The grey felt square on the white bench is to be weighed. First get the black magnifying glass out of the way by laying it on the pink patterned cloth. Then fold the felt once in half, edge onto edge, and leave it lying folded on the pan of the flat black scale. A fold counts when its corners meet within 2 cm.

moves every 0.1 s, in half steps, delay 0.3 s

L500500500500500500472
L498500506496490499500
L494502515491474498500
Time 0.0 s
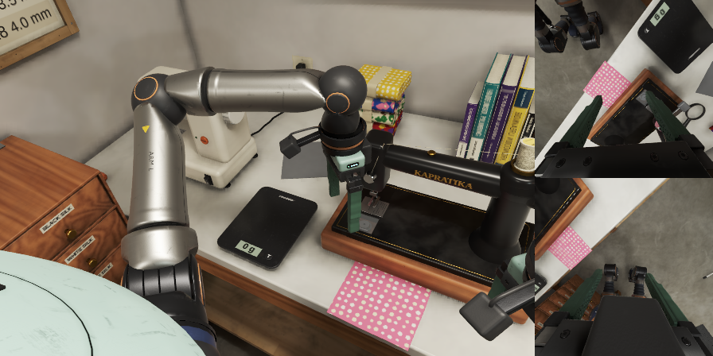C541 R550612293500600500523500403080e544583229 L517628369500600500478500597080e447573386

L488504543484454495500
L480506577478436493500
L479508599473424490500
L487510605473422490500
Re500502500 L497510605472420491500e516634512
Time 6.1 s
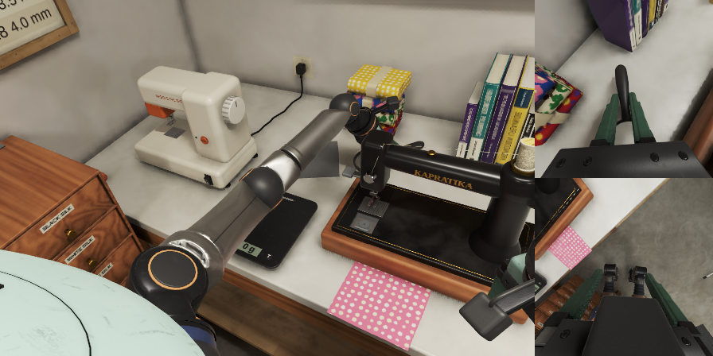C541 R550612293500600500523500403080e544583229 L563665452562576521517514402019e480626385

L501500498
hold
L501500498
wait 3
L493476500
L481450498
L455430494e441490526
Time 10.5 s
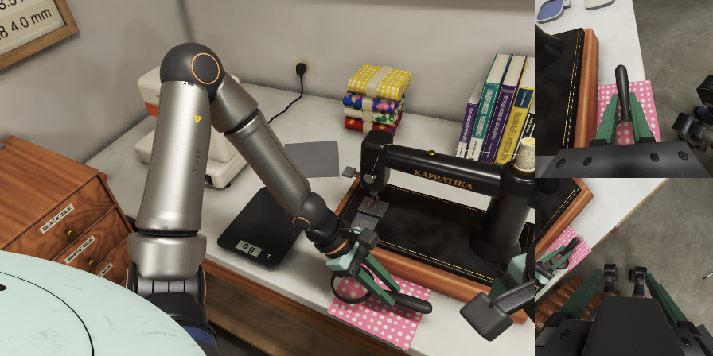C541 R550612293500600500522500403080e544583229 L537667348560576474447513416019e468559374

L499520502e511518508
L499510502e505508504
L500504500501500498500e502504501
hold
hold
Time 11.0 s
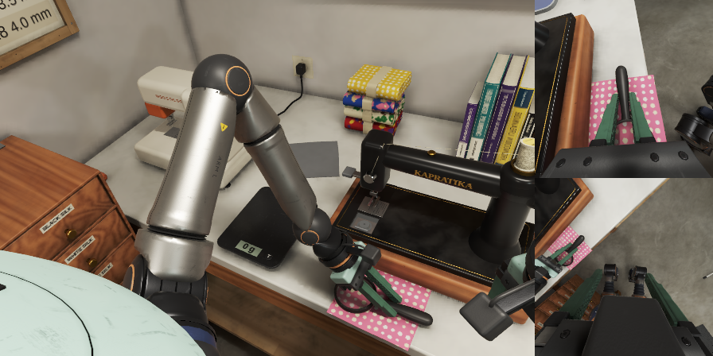C541 R550612293500600500522500403080e544583229 L538675348560576474447513416019e475565377

hold
L500498500500500500525
hold
L500500500
hold
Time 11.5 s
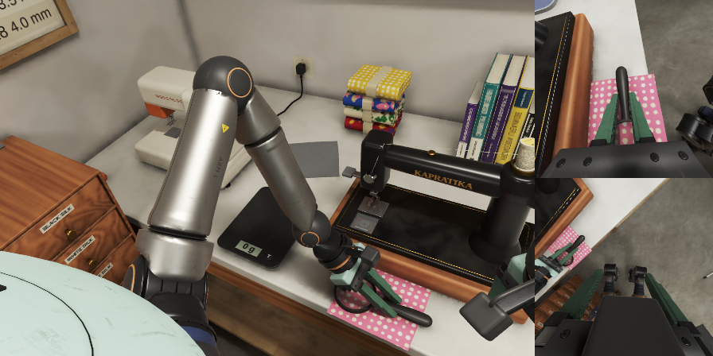C541 R550612293500600500522500403080e544583229 L538676348560576475447514416019e475566377

hold
hold
hold
L500496500
L500492500e485498506
L500484500e477496508
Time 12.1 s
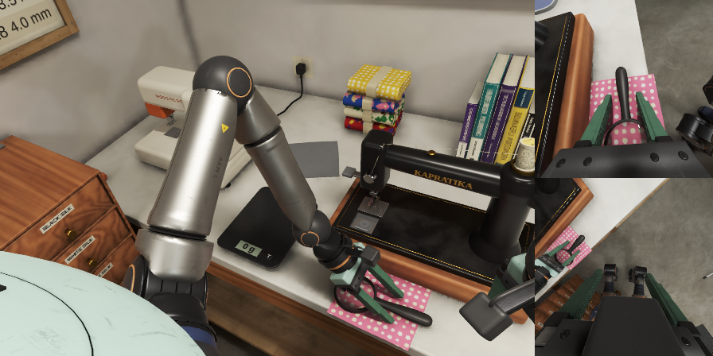C541 R550612293500600500523500403080e544583229 L538676348560576475447514416044e475566377

L499474502e464494508
L491460508e436490512
L481454516502502501500e414494515
L471458526504508501500
L464462535509514502500
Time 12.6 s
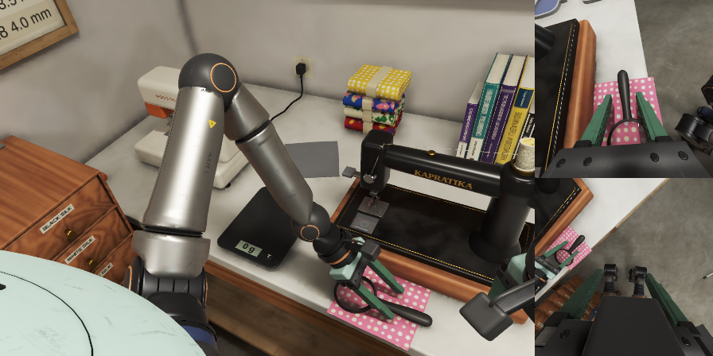C541 R550612293500600500523500403080e544583229 L538671348560576475447514416044e470565378

L460466540510516503500e380546520
L458472543512520504500e392552514
L454478551516528505500
L451480556519532504500
L448480566522536504500
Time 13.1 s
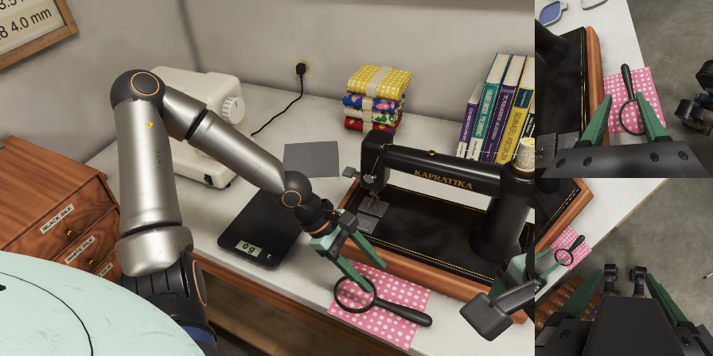C541 R550612293500600500522500403080e544583229 L528660357556578474439518423044e441569383

L437480590528546506500
L435484611534556508500
L442488624538562509500
L455494634540564510500
L471502638540566510500
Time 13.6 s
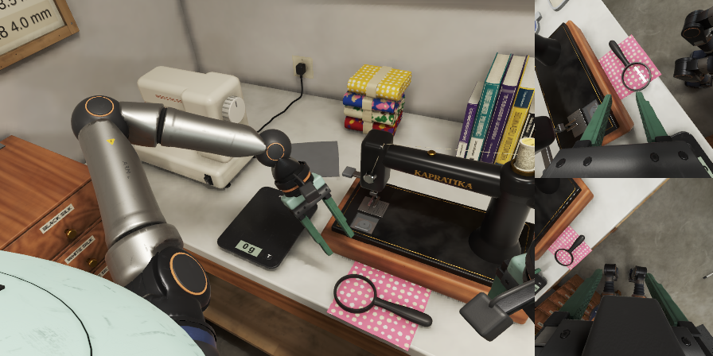C541 R550612293500600500523500403080e544583229 L513654376543586473416528455044e423577381

L489508642540568510500
L511512643541566508500
L524514635540562507500
L529516614534550508500
L533518600530542507500
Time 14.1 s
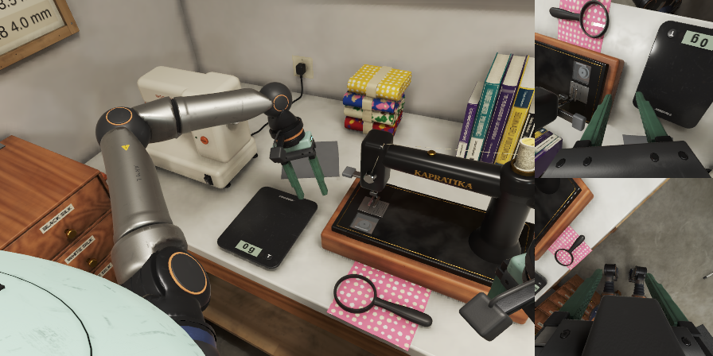C541 R550612293500600500523500403080e544583229 L505654411523596486406525523044e427586387

L537522595526538505500
L546524592526540505500
L551524586525538506500
L540526563518524506500
L524524541
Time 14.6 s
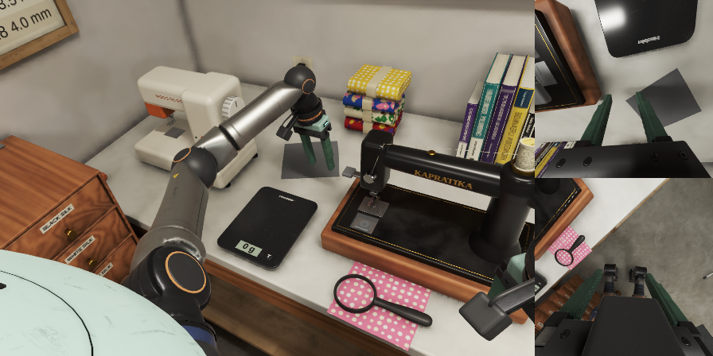C541 R550612293500600500523500403080e544583229 L514658439515599503426509566044e449616393

L509514522
L503506510
hold
hold
hold
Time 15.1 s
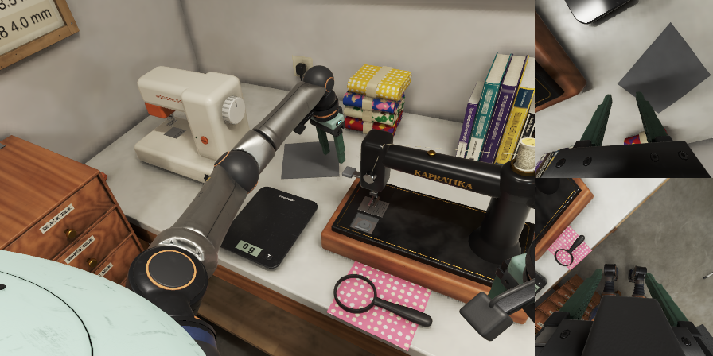C541 R550612293500600500522500403080e544583229 L521664451513599510436501577044e469619391

hold
L499500502
hold
L497500500
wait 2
L500504503500500500489
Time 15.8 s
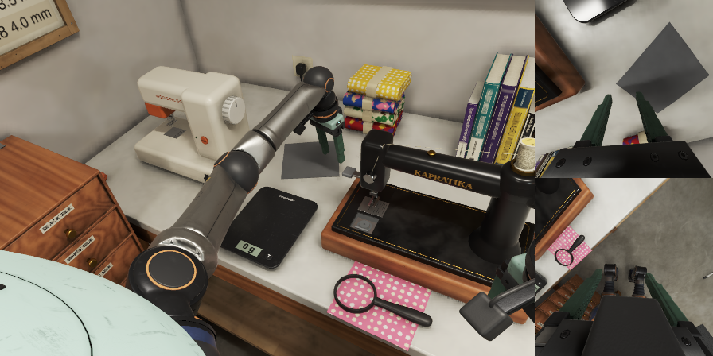C541 R550612293500600500522500403080e544583229 L521664451513599511436500577044e469619391

L499520504
L500538507
L498550509
L497554510
L498544506501502498500
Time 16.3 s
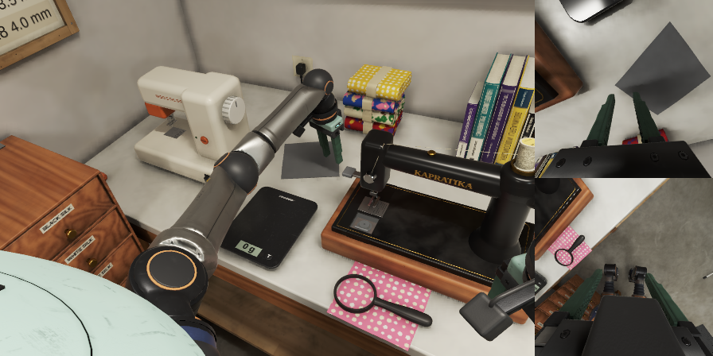C541 R550612293500600500523500403080e544583229 L521667452513599511436500577033e469619391

L500532503
L499524502500500500500
L500520500
L500518500
hold
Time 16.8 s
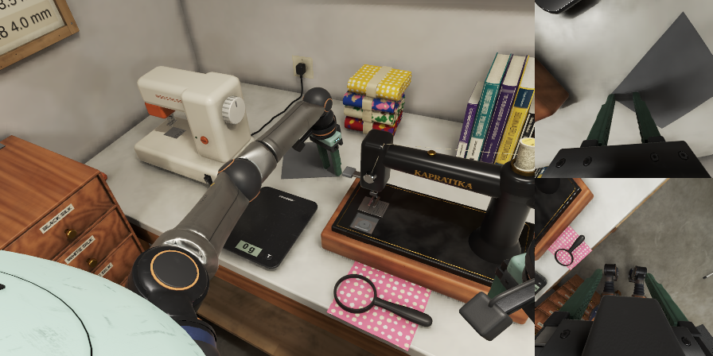C541 R550612293500600500523500403080e544583229 L520678454514598511437500577033e469623390

hold
L500518500499500502490
L500518500499500502490
L500518500499500502490
L500518497499500502490
L500518497499500502490
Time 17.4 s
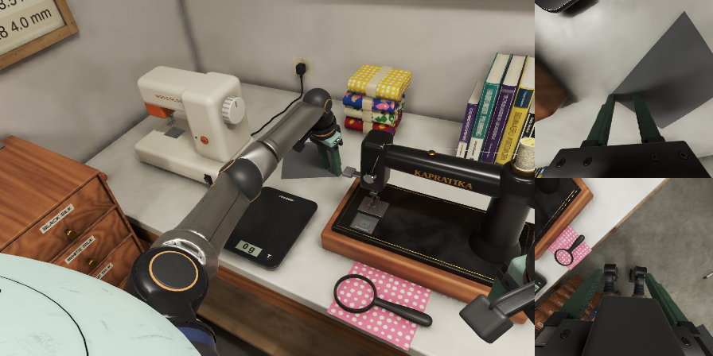C541 R550612293500600500523500403080e544583229 L520678454514598511436500577031e470623390

L498518499499500502493
L498518499499500502494
hold
hold
hold
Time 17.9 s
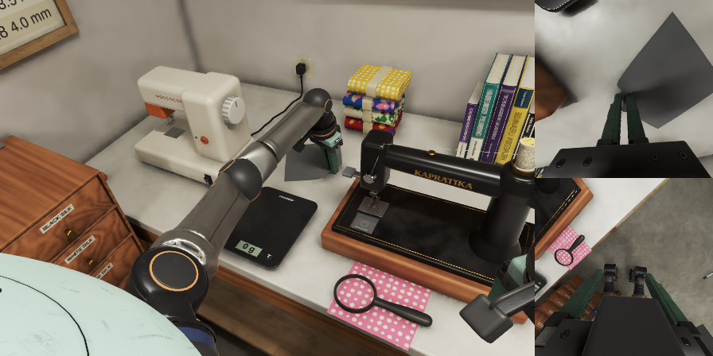C541 R550612293500600500522500403080e544583229 L520678454514598512436500577005e470623390

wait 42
L504500498
L506480495499504502500
L496462489500516500495
L477456480500528500500
L456472475500542500500
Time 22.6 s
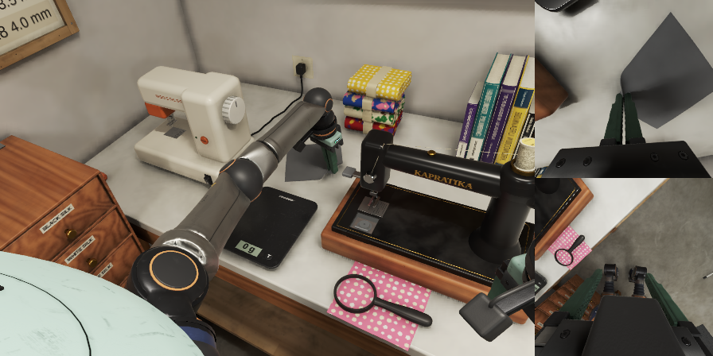C541 R550612293500600500523500403080e544583229 L521677454513598511437500577003e470623390

L446486469497552500500
L438488466497556500500
L435488464498556499500e398424509
L436490459498552499500e408372503
L435490456497544500500e436364489
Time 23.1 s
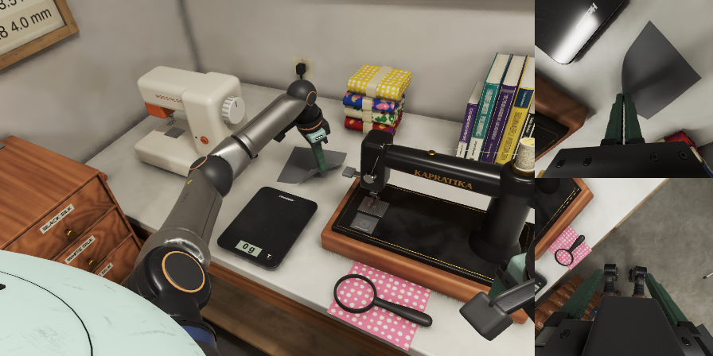C541 R550612293500600500523500403080e544583229 L512669447516598506468500595002e455621392

L432494454497534500500
L424496451497524500500
L422500444498514499500
L429502434498502499500
L444504425497492500500
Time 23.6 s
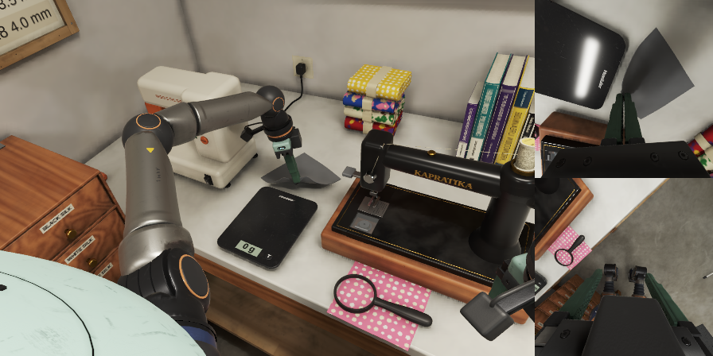C541 R550612293500600500522500403080e544583229 L494667436517599499508499600002e434593391

L461504418497486500500
L477506413499482502500
L489506407499480502500
L497504408499478502500e507448468
L501504408498476499500e518446469
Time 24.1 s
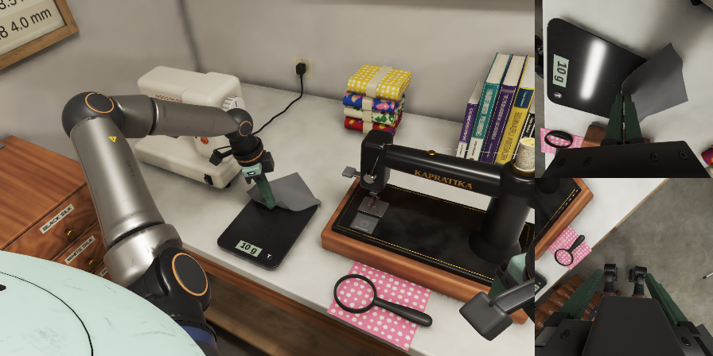C541 R550612293500600500523500403080e544583229 L479668416518598500504500600002e421574379

L503504420498480499500
L503504440498484499500
L502502461498490499500
hold
hold
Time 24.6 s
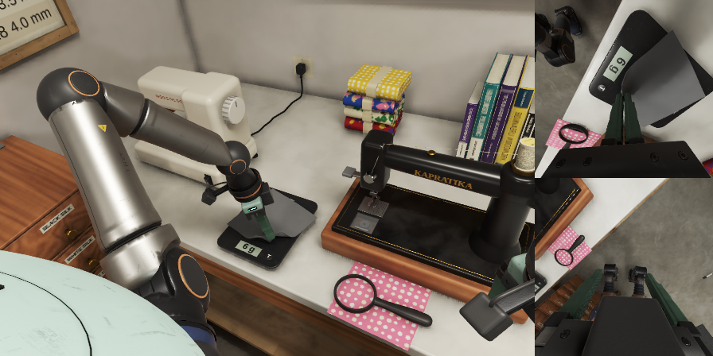C541 R550612293500600500523500403080e544583229 L479669392517598503484500599002e424560370

hold
L500502500
hold
L500500500
hold
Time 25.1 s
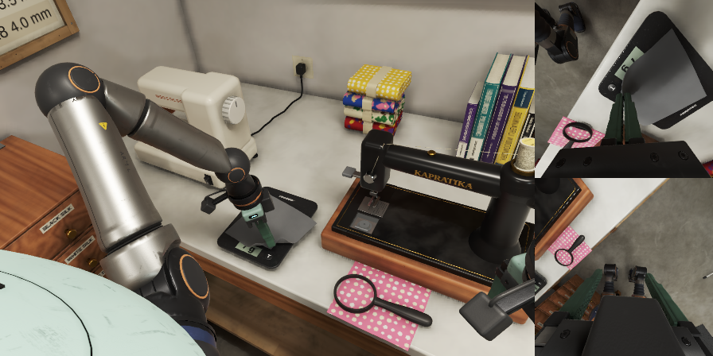C541 R550612293500600500523500403080e544583229 L479669389518598503482500598002e425557368

hold
L502498501
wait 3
L500502497500488500500
L498502496500478500500
L496500495502474501500e517486490
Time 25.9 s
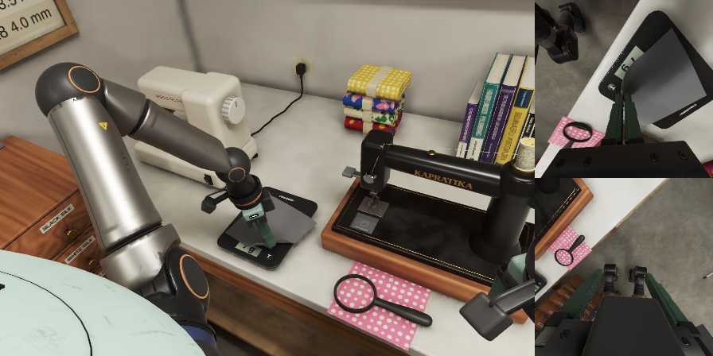C541 R550612293500600500522500403080e544583229 L479669389518598503482500598002e425557369

L495500494499472502500e508492493
L496500495499474502500e500498497
L496500495500480500500e496500499
L498502496500488500500
hold
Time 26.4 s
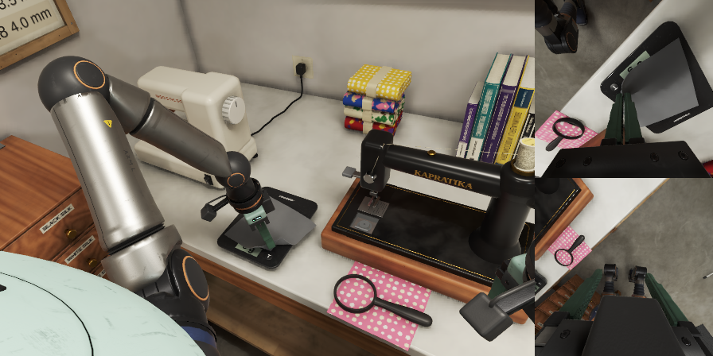C541 R550612293500600500522500403080e544583229 L479669388516598506464500593002e428555367

hold
hold
L498488509500514500500
L498478516501528498500
L497472518500538500500
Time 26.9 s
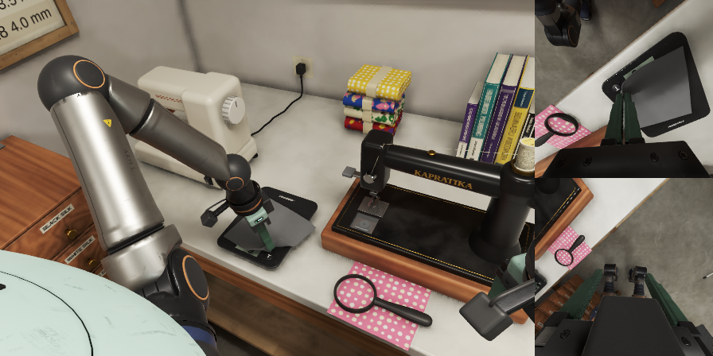C541 R550612293500600500523500403080e544583229 L478670388515599508455500589002e428555367

L497470520500542500500
L497470528500542500500
L500474537500540500500
L504484551500532500500
L509492562500528500500
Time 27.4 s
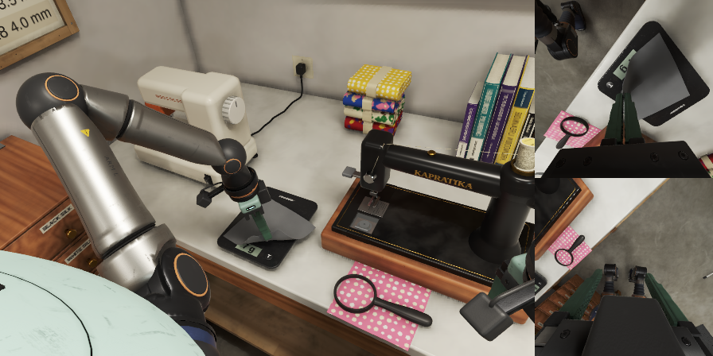C541 R550612293500600500522500403080e544583229 L478664391517598504479500598002e417560366

L514496565500526500500
L519500564502526501500
L527502550502532501500
L532502534500538500500
L530500517501542498500
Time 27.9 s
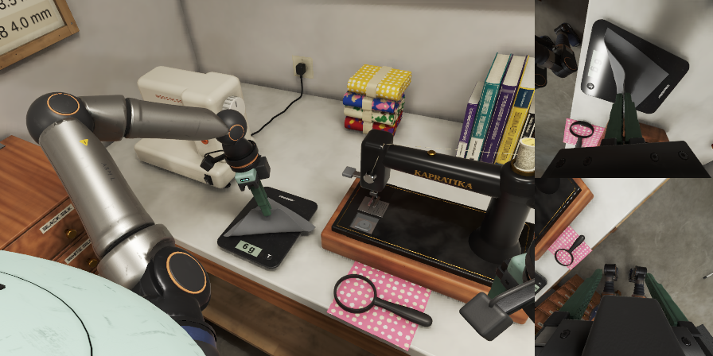C541 R550612293500600500523500403080e544583229 L479659405518598497509501600002e414570372

L524500505503542500500
L519500494501542498500
L514500488500540500500
L509500482500540500500
L506502479500542500500
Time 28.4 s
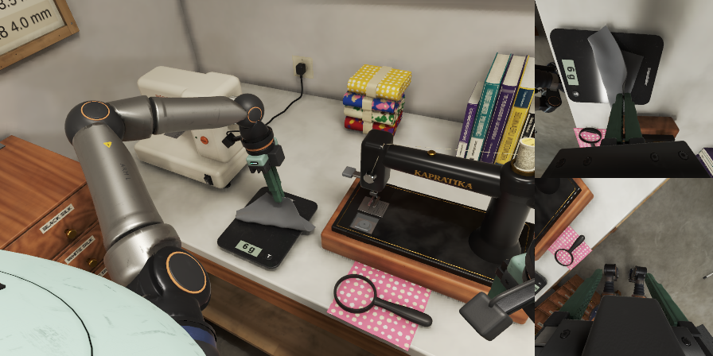C541 R550612293500600500522500403080e544583229 L486660413515599492543500590002e420579381

L504504475500542500500
L500504473500540500500
L497506470498542499500
L495508466498540499500
L494508471500536500500
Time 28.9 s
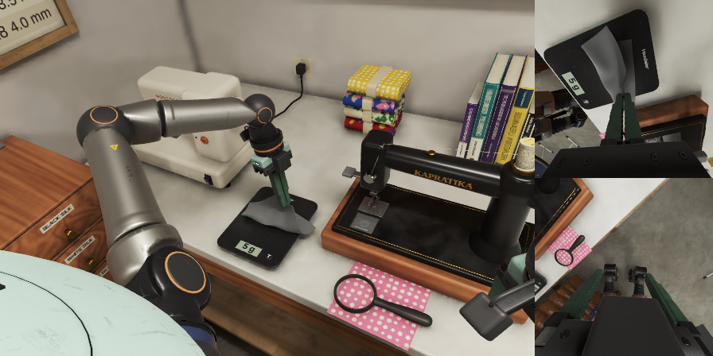C541 R550612293500600500522500403080e544583229 L489660409511599487574500567002e422583383

L495506476500528500500
L497504488500516500500
hold
hold
L508506499500512500500
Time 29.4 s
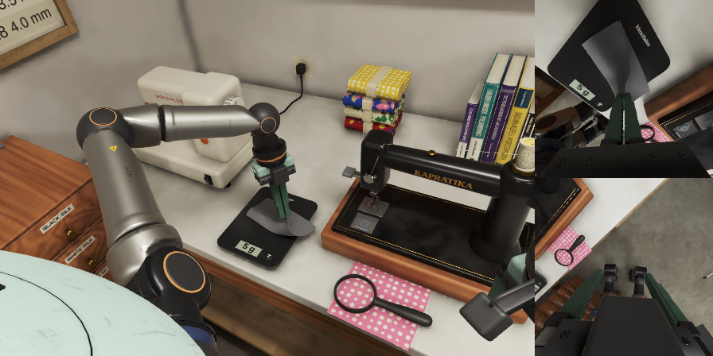C541 R550612293500600500523500403080e544583229 L488662401507598484593500538002e421583383

L514514498500524500500
L517520500500528500500
L520524503500528500500
L522526504500528500500
L522524507500524500500
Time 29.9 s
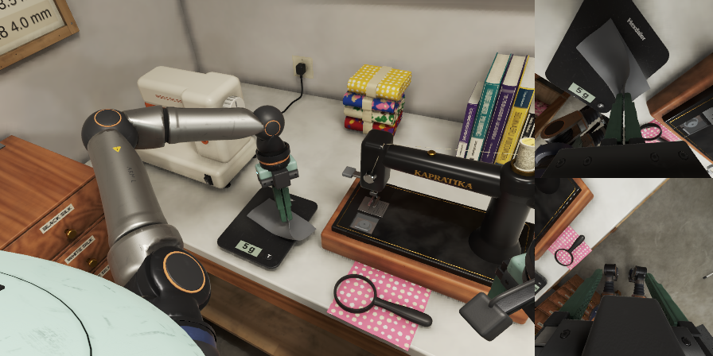C541 R550612293500600500523500403080e544583229 L489663400505598483596500527002e423585385

L514516505500514500500
L504506501
hold
hold
L500500500500500500534
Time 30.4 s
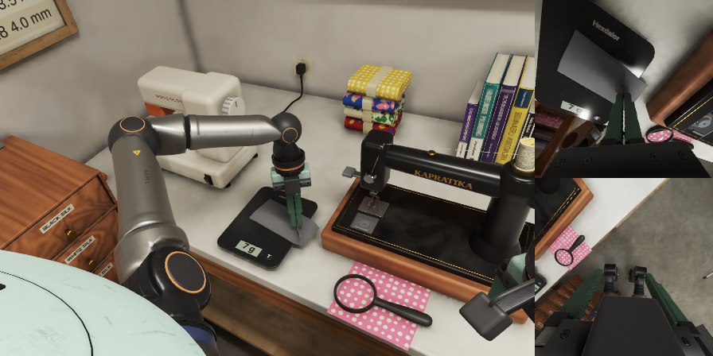C541 R550612293500600500523500403080e544583229 L494670401500598482600501505002e429593389

hold
hold
hold
hold
hold
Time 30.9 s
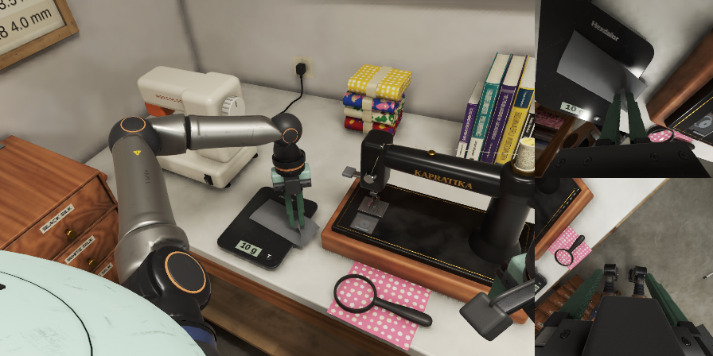C541 R550612293500600500522500403080e544583229 L494670401500598483600500505015e429593389

hold
L500496500
L502492501
L504480505
L505470506500498500500
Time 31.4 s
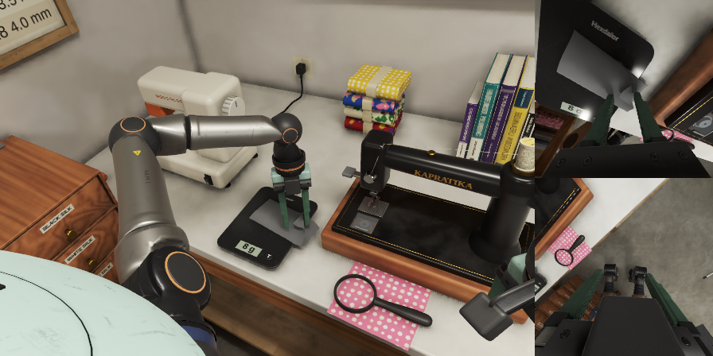C541 R550612293500600500522500403080e544583229 L494669401500598483600500505036e429593389

L501464508500486500500
L494462511503470500500
L488468513504458501500
L483474512505452504500
L479478512503448502500e482462481
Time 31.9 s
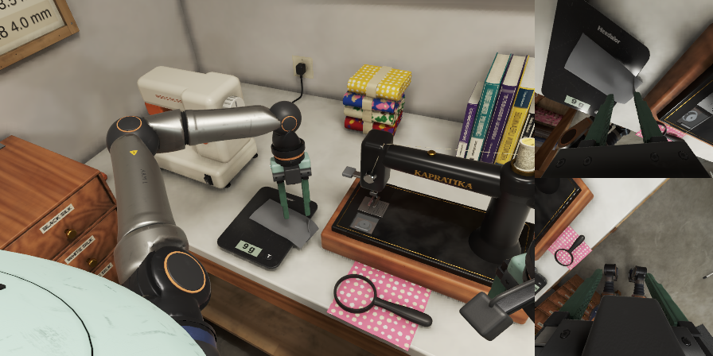C541 R550612293500600500523500403080e544583229 L494662403502599483599500513036e428592389

L479478512503448502500e480464480
L480478513503450502500e482470481
L482482511503452502500
L484486508503462502500
L490488507503474502500
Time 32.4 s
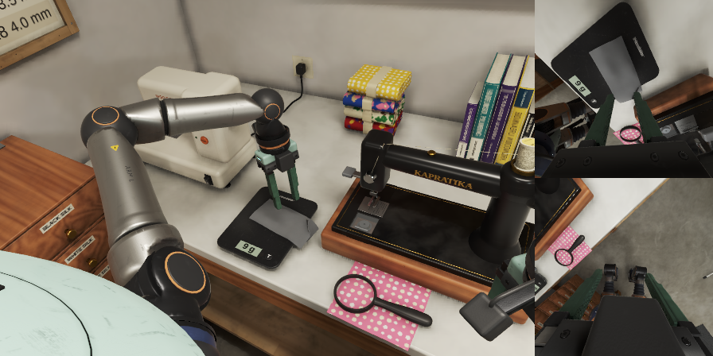C541 R550612293500600500522500403080e544583229 L490655406507599489583501556036e423583384

L495494504502486501500
hold
hold
hold
L492518507
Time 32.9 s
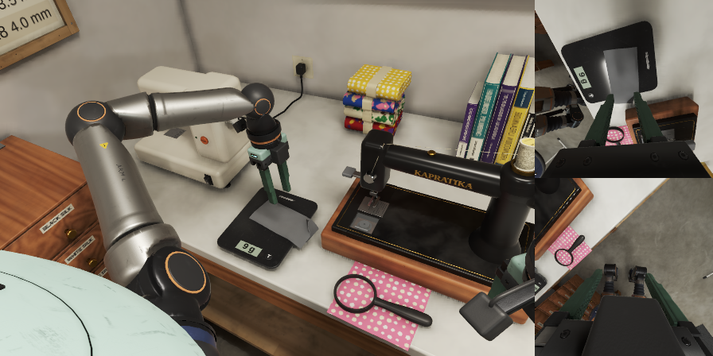C541 R550612293500600500523500403080e544583229 L487652408508599493565500576036e420579381

L485538514
L478556519
L476566522
L478562519
L481554516
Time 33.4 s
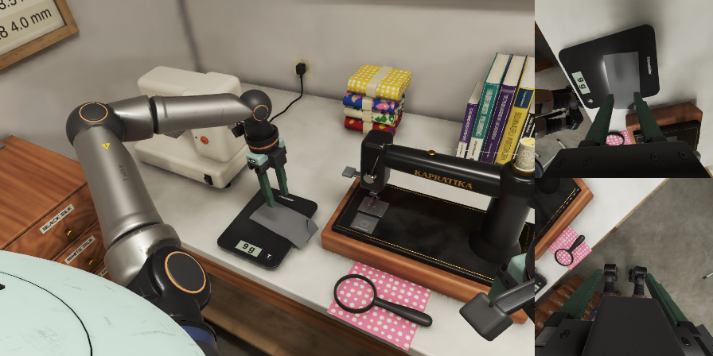C541 R550612293500600500523500403080e544583229 L484658410508599493566500575036e420579381

L490540507
L496526505
L491512506500496500500
L481504508500490500500
L476502512500488500500
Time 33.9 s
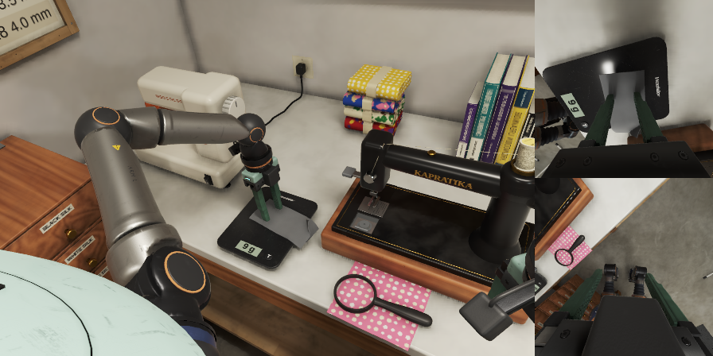C541 R550612293500600500523500403080e544583229 L480672414508599493566500575036e421583383

L476502512500488500500
L477502510499490502500
L480502510499490502500
L488502506
L494502501
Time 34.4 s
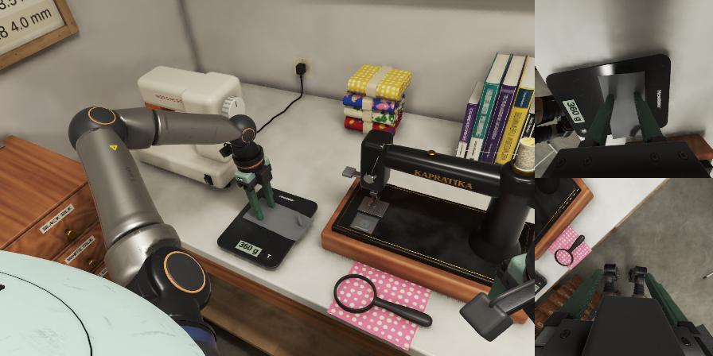C541 R550612293500600500522500403080e544583229 L475673416509599494559500581036e419582382

hold
hold
L500498500
L500490500
L502476497500504500500
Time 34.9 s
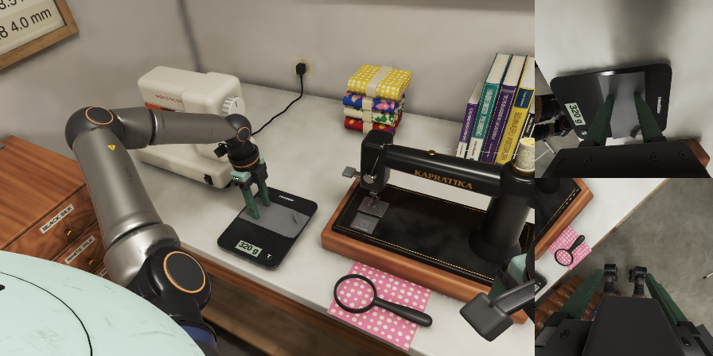C541 R550612293500600500522500403080e544583229 L473673418509599494556500583036e418581381

L506464492500510500500
L513472482502526501500
L521486476502542501500
L524494471502550501500
L523496472502546501500
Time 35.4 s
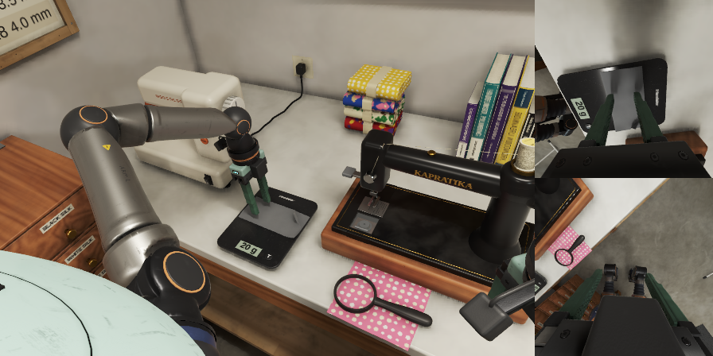C541 R550612293500600500522500403080e544583229 L473667416508599494561500579036e417580380

L513496482500528500500
L506500492500510500500
hold
hold
hold
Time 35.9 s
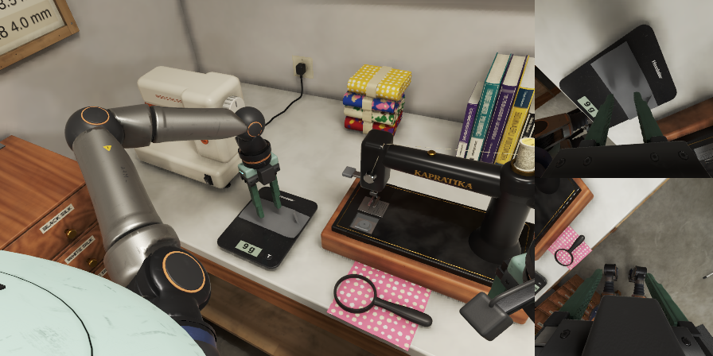C541 R550612293500600500523500403080e544583229 L479666410505600493585500553036e418581381

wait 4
L510500490500520500477
L521502478502540501500
L528512479502540501500
L530520487500534500500
L530520497500522500500
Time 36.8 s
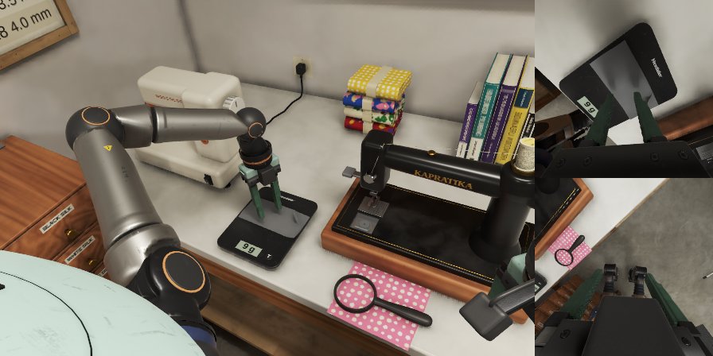C541 R550612293500600500522500403080e544583229 L479666409504600493588500548036e419582381

L530516503500510500500
L529512504500504500500
L530508507
L526508505
L522510504
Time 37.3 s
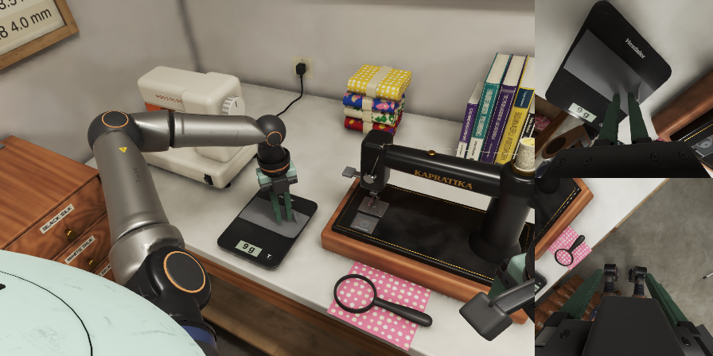C541 R550612293500600500523500403080e544583229 L487670407502600493597500524013e424587386

L510512503
L503512502
hold
hold
L500506500
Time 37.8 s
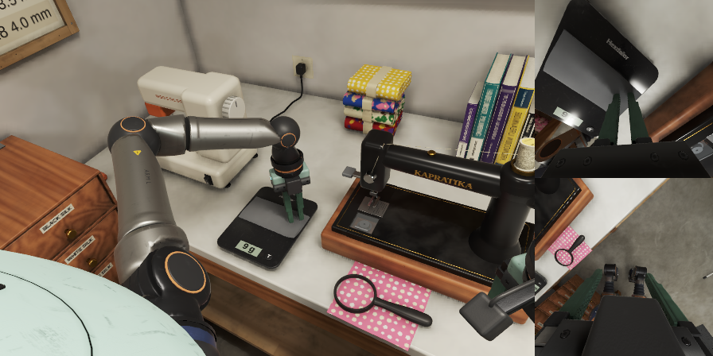C541 R550612293500600500523500403080e544583229 L493673408501600493597500523013e429593389

hold
L500504500
L500500500
L500490500
L498470499
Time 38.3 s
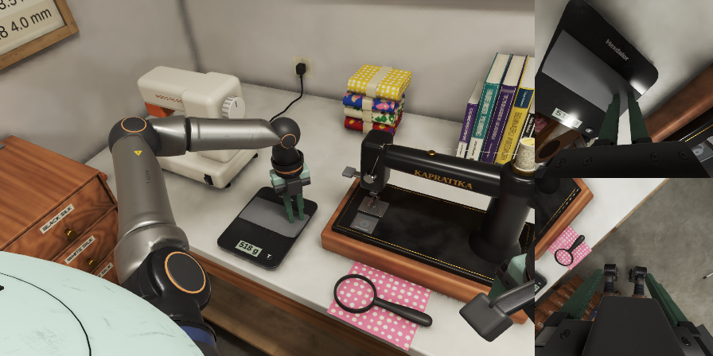C541 R550612293500600500522500403080e544583229 L494673408502600493597500523013e429593389

L496448499
L480424503
L466410505
L459404504500500500500
L458408503
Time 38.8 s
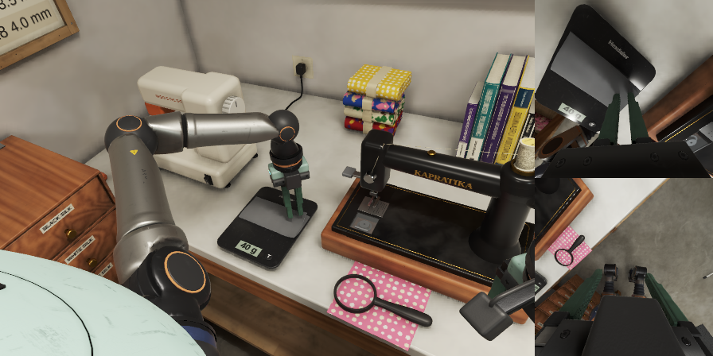C541 R550612293500600500522500403080e544583229 L493667408502600493597500523013e427591388

L466428502
L476450502
L489476502
hold
hold
